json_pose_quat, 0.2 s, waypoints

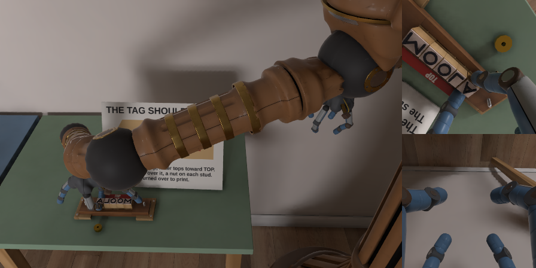R 366 -209 99, 16 2 -99, 98 13 16, 90, tips 0 -55 179, 54 0 179, 0 55 179, -54 0 179. L 603 625 47, -1 -2 -100, -78 63 -1, 20, tips 0 18 179, 130 0 169, 0 -22 179, -130 0 169. Base. Camera -194 789 973, 61 -45 -66, -61 -79 -3
{"right": {"position": [0.366, -0.209, 0.099], "rotation": [0.055, 0.658, 0.749, 0.060], "gripper": 0.090, "thumb": [0.000, -0.055, 0.179], "index": [0.054, 0.000, 0.179], "middle": [0.000, 0.055, 0.179], "ring": [-0.054, 0.000, 0.179]}, "left": {"position": [0.603, 0.625, 0.047], "rotation": [0.007, 0.430, -0.903, 0.008], "gripper": 0.020, "thumb": [0.000, 0.018, 0.179], "index": [0.130, 0.000, 0.169], "middle": [0.000, -0.022, 0.179], "ring": [-0.130, 0.000, 0.169]}, "base": [0.000, 0.000, 0.000]}

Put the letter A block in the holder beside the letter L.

{"right": {"position": [0.366, -0.208, 0.099], "index": [0.055, 0.000, 0.179], "ring": [-0.055, 0.000, 0.179]}, "left": {"position": [0.603, 0.624, 0.047], "gripper": 0.005, "thumb": [0.000, 0.013, 0.178], "middle": [0.000, -0.015, 0.176]}}
